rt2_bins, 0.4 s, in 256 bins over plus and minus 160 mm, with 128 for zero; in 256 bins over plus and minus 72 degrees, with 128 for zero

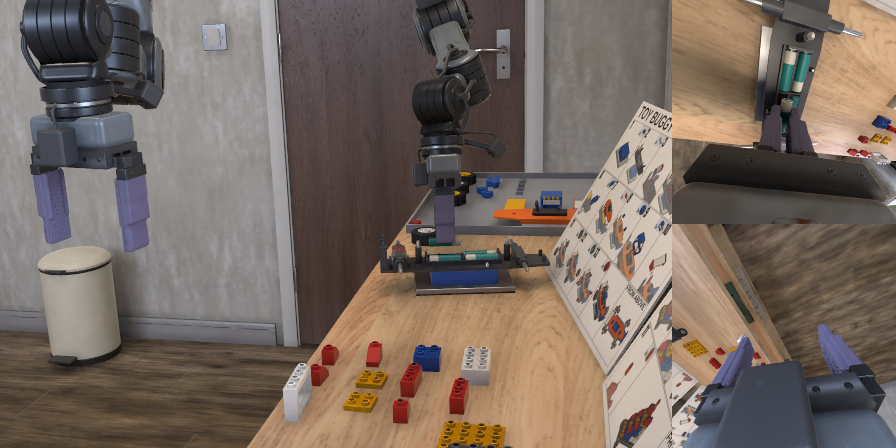R 359 -524 984, 0 0 -100, -94 -34 0, 94. L 313 77 839, 17 -17 -97, 68 -69 24, 13. Base. Camera 1164 -918 1207, -72 65 -25, 68 73 -5

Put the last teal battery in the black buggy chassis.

0 128 128 128 128 128 128 0 127 126 120 128 128 128 239 128 128 128
